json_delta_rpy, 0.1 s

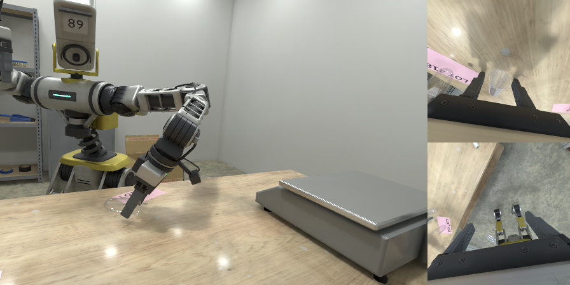R 401 45 280, 0 0 -100, 0 -100 0, 110. L 415 471 23, 6 -46 -88, 99 13 0, 59. Camera 935 765 298, -96 -22 -19, -24 97 9

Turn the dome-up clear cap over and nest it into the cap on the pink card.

{"left": {"position": {"x": -0.6, "y": 1.3, "z": -0.2}, "rotation": {"roll": -1.9, "pitch": -0.7, "yaw": 0.0}, "grip": 0.51}}
